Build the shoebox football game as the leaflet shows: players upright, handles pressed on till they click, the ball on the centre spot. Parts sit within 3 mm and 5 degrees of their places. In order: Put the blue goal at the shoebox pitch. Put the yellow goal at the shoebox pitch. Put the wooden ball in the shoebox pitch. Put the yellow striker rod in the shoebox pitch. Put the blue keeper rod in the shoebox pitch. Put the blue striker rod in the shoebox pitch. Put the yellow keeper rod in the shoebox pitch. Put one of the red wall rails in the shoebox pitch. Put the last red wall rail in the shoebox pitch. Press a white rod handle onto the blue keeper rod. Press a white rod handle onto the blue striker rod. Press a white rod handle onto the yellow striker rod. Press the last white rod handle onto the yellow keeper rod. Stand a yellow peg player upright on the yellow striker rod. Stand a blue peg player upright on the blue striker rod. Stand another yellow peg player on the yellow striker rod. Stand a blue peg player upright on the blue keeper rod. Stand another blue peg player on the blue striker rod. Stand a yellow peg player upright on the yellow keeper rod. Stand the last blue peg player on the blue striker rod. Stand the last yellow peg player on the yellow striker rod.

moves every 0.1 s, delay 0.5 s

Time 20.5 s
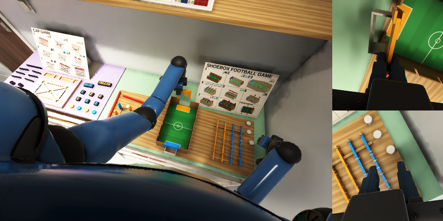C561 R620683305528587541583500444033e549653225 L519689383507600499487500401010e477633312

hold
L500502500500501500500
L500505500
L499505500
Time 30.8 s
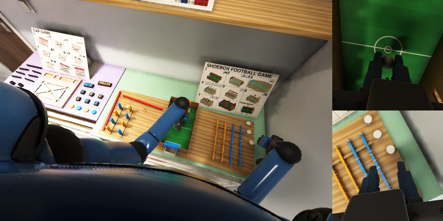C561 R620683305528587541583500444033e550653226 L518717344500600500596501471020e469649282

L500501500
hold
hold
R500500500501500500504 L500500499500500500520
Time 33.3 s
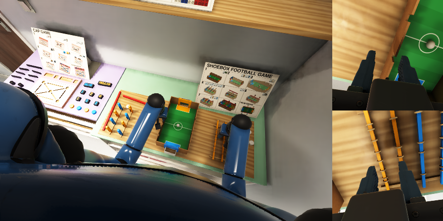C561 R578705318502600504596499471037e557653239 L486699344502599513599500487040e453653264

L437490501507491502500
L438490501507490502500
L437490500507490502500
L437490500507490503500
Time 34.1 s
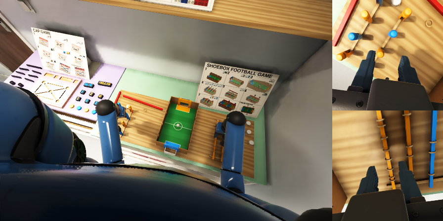C561 R575707320500600501596500474037e557653241 L432689344496594534599499515040e454653249

L468495500503495502500
L483498500502497501500
hold
L500499500
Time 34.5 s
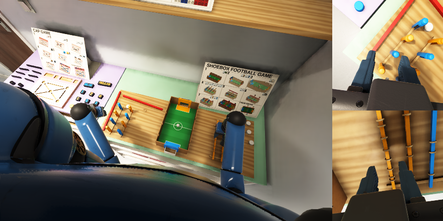C561 R575707320500600501596500474037e557653241 L405685344488590543596499528040e455653255

hold
R499501500
R499507500
R500514500
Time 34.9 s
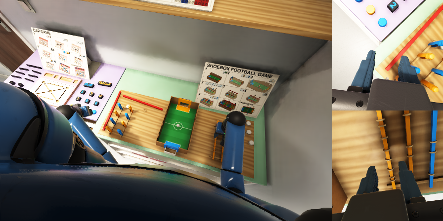C561 R575707320500600501596500474037e558653241 L391683343483587547594499535040e453653259

R500523499
R500529499
R500530499
R500526500500500500500
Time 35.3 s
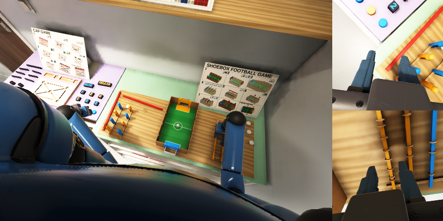C561 R575707320500600501596500474037e557653241 L390682344482587547593500536040e452653259

R500518500
R500510500
R500504500
hold
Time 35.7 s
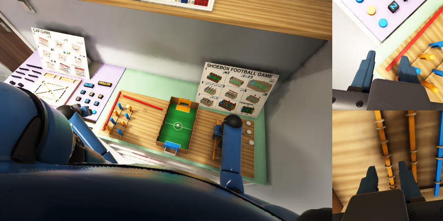C561 R575717319500600500596500474037e557653241 L390683344482587547593500536040e453653259

hold
R500500500500500500464
hold
hold
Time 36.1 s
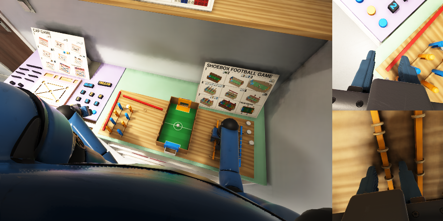C561 R575725319500600500596500474037e558653242 L390683344482587547593500536040e452653259

hold
hold
hold
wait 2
R499498499
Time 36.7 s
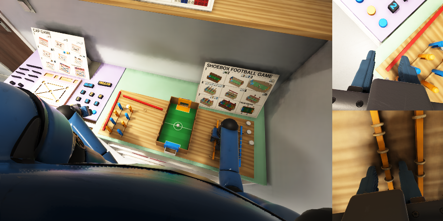C561 R575726320500600500596500474035e558653243 L390683344482587547593500536040e452653259

R498492500500499500500
R496484501500497500500
R487472503500490500500
R477462506500483500500
R468460508499476500500
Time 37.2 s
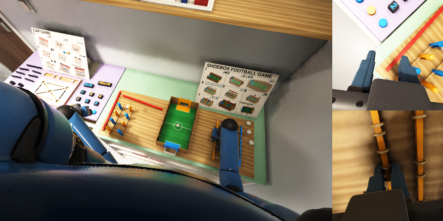C561 R575726320500600500596500474015e558653243 L390683344482587547593500536040e452653259

R460463510499470500500
R453473512500465500500
R449484513500462501500
R446491514499460501500
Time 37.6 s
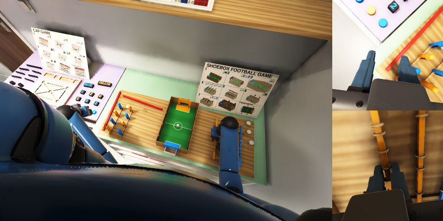C561 R572718320500600501598500481015e557653241 L390682344482587547593500536040e452653259

R445494515499458500500
R444495515500458500500
R446496514500460501500
R455503511500466501500
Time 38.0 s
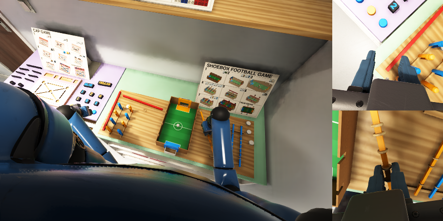C561 R555703324501600501597499524015e555652244 L390683344482587547593500536040e452653259

R467510509500475501500
R482513505500486501500
R494512501
R500507500
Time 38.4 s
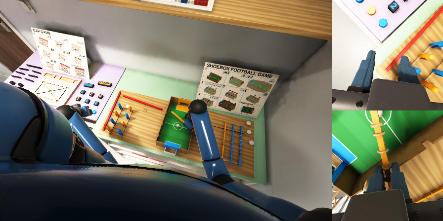C561 R531700330501600500564499577015e549651253 L390682344482587547593500536040e452653259

R500502500501500500500
hold
hold
hold
